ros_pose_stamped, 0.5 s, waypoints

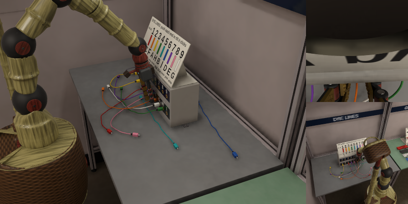R 564 96 924, 18 0 -98, -2 -100 -1, 24. Base. Camera 83 -1185 1737, 31 80 -52, 93 -38 -3
pose: {position: {x: 0.5637, y: 0.0959, z: 0.9244}, orientation: {x: -0.996, y: 0.008, z: -0.092, w: 0.002}}
gripper: {position: 0.0239}
base: {forward: 0.0000, left: 0.0000, turn_left: 0.000}

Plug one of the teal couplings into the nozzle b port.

pose: {position: {x: 0.5257, y: 0.0520, z: 0.9729}, orientation: {x: -0.991, y: 0.101, z: -0.090, w: -0.005}}
base: {forward: 0.0001, left: 0.0000, turn_left: 0.000}
